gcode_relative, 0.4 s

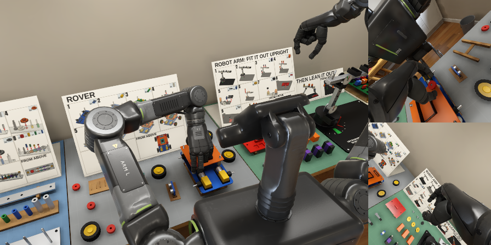R 461 -351 408, 0 0 -100, 91 42 0, 17, tips 15 24 124, 15 69 126, 6 44 74, -10 40 66, -21 40 59. L 379 43 102, 0 0 -100, 99 -10 0, 38, tips 15 -20 124, 24 -74 125, 6 -74 125, -10 -41 66, -21 -39 60. Base. Camera -156 249 758, 73 -23 -64, -30 -95 0

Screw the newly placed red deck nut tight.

T1 G91 G1 X-0.4 Y0.4 Z0.2 A0.0 B0.0 C0.0 S17.9
T2 G91 G1 X0.7 Y-0.2 Z-2.6 A0.0 B-0.3 C31.3 S38.6
